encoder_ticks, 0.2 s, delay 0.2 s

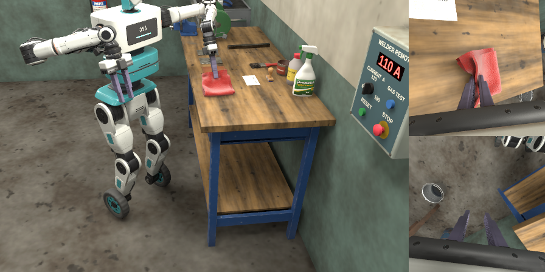R joints 127 80 -106 124 -84 92 -136, 396 -351 1080, 26 0 -97, 0 100 0, 39. L joints 106 76 -109 134 76 -66 -71, 412 254 972, 36 -16 -92, 67 -64 37, 11. Torso joints 393. Camera 1448 -1193 1763, -51 66 -55, 79 61 1
3492,2959,839,3459,1095,3100,496,39,3256,2909,804,3577,2913,1298,1245,11,393

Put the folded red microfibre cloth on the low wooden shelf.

3504,2961,821,3463,1092,3093,497,39,3263,2911,791,3578,2908,1306,1247,6,402
